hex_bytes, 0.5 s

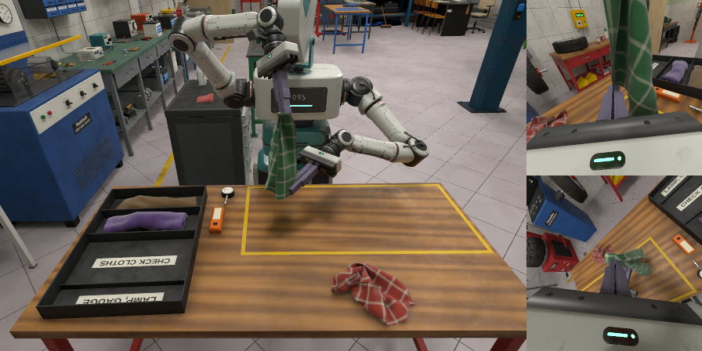R 52 320 833, 13 80 -59, -62 53 58, 2. L 70 543 787, -68 26 -69, -71 0 70, 2. Base. Camera 1535, -1 53 85, 100 2 0

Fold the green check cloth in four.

8178078277E67F47FCFAD80979E7B27EC764895FF2800800800
